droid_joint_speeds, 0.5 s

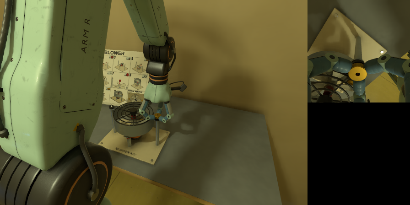R joints 1 11 126 1 36 169, 360 -1 140, 0 1 -100, -99 -16 0, 20, tips 0 -19 131, 14 9 131, -14 9 132. Torso joints 280. Base. Camera -113 -190 526, 78 34 -53, 39 -92 0

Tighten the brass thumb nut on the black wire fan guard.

[0.01, 0.01, -0.01, 0.00, 0.03, -1.87, 0.76, 0.000, -0.013, 0.001, 0.017, 0.011, 0.003, -0.015, 0.010, 0.003, 0.000, 0.000, 0.000, 0.000]
